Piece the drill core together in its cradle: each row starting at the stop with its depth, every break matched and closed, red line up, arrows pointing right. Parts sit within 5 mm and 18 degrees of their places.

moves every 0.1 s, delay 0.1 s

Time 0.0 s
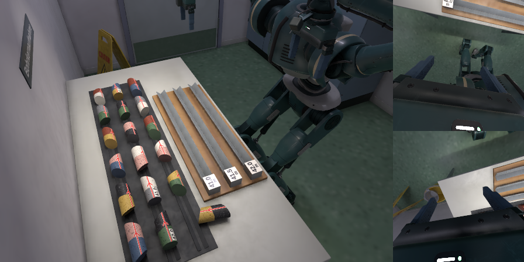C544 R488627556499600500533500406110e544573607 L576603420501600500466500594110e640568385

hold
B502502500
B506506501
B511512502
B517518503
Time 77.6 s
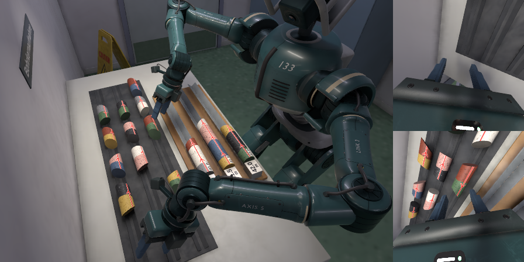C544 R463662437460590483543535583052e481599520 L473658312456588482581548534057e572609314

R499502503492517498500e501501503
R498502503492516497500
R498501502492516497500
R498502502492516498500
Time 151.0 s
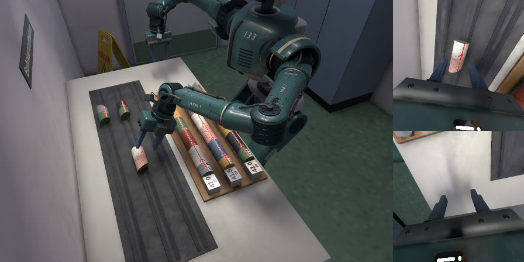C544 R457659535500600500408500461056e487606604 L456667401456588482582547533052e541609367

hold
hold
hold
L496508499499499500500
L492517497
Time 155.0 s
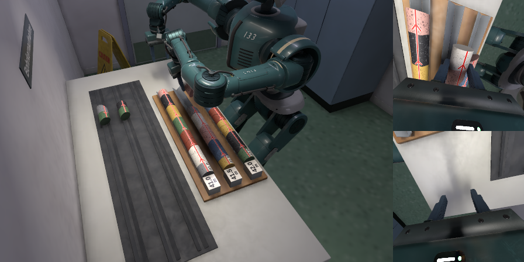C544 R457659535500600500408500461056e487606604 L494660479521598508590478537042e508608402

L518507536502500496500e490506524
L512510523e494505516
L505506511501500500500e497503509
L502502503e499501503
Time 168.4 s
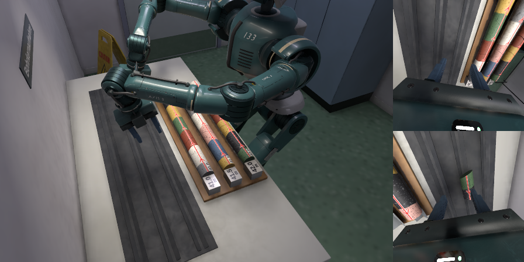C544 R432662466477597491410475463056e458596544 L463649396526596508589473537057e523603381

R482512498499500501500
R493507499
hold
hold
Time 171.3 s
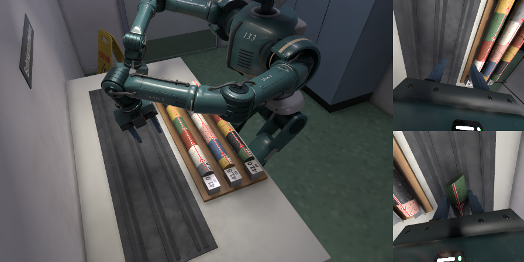C544 R435660469481598492409479464041e458596545 L463649396526596508589472537057e523604381

R550498520503499493500
R550500520503500493500
R550500520503500493500e503495512
R551501520503500493500e503494510
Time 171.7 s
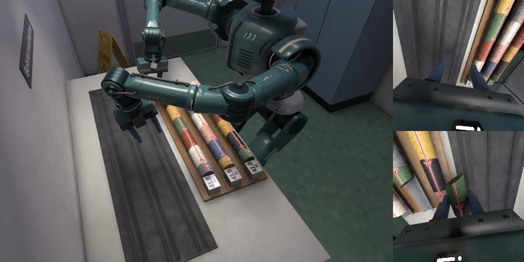C544 R456660477490599496408489463041e459593552 L463649396526596508589472537057e523603381

R549502520503500494500
R547504519503500494500
R537507515
R525509510501500498500
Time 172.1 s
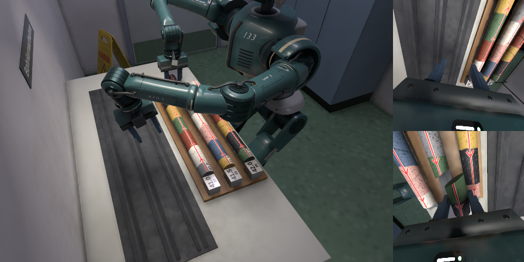C544 R477661485498600500407498462041e460592556 L463649396526596508589472537057e523603381

R514507506
hold
R501500500
hold
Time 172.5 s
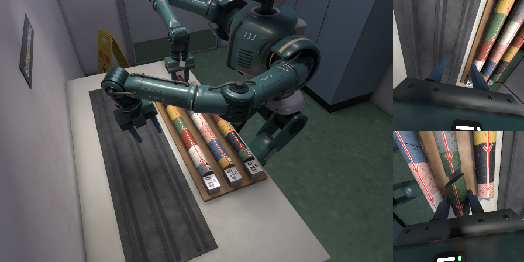C544 R482663487499600500407499462041e460593556 L463649396526596508589472537057e523603381

hold
R501505499
R501513498
R501517497
R502516497e498505492
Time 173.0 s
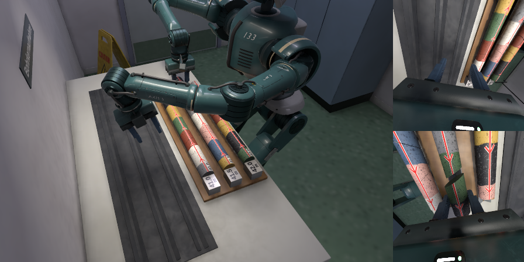C544 R482667486499600500407499462041e459596555 L463649396526596508589472537057e523603381

R502513498500501500500
R501510498
R501507498
R501506499
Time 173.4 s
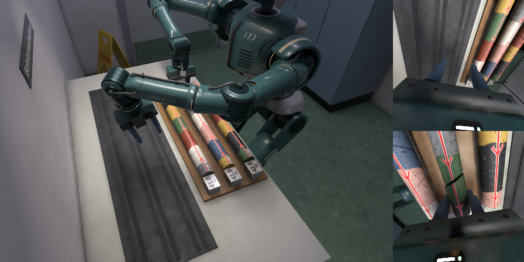C544 R483673485499600501407500463041e458597552 L463649396526596508589472537057e523603381

R500504500
R500503500
hold
hold
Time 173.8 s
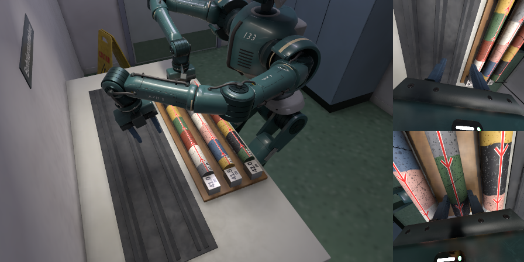C544 R483675485499600500407499463041e458598552 L463649397526596508589473537057e523603381

R500499500
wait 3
R500499500500500500515
R500500500
R500501500
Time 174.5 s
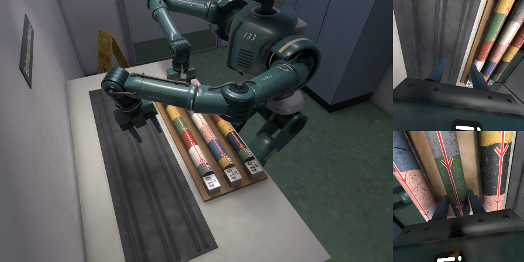C544 R483674485499600500407499463049e458598552 L463649396526596508589472537057e523603381

hold
hold
R500494500
R500483500
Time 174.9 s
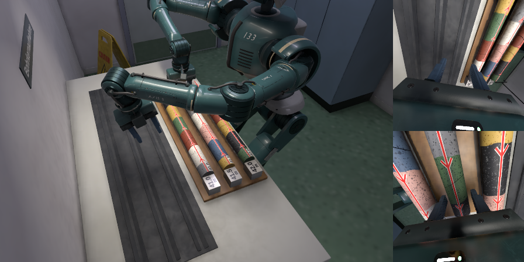C544 R483674485499600500407500463056e458598552 L463649396526596508589472537057e523603381

R500469502
R501459505
R503459515
R504465528
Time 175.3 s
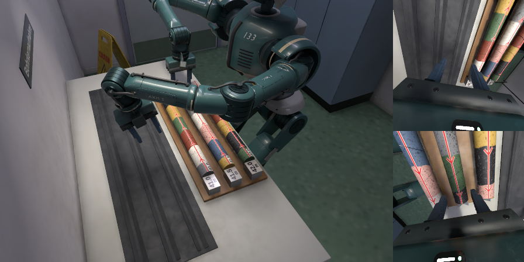C544 R483658488499600500407499463056e461591558 L463649396526596508589472537057e523603381

R504475532
R503483527e512495530
R502491517e509495518
Re504497505
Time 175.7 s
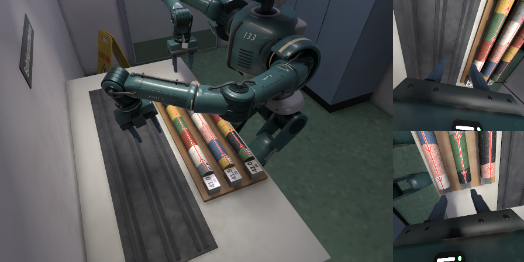C544 R485650499499600500407499463056e465589569 L463649397526596508589472537057e523603381

R500500501
R500500500501500500500
R500500500
R500500499500500500460
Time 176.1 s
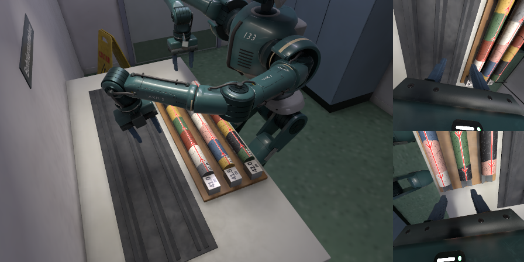C544 R485650500499600501407500463056e466588571 L463649396526596508589472537057e523603381

R501505502500500497460
R504512507500500494460
R507519512501501490460
R510524514501501486464
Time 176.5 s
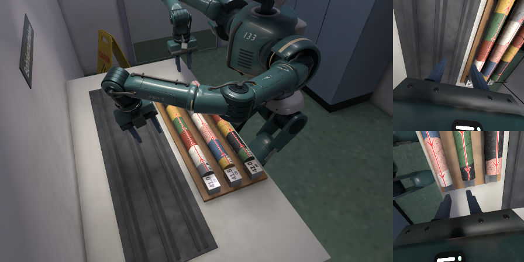C544 R487655502508600501407508463027e466592574 L463649396526596508589473537057e523603381

R511527513501501483500
R513528511501501483500
R513528507500500487500
R511527502500500494500
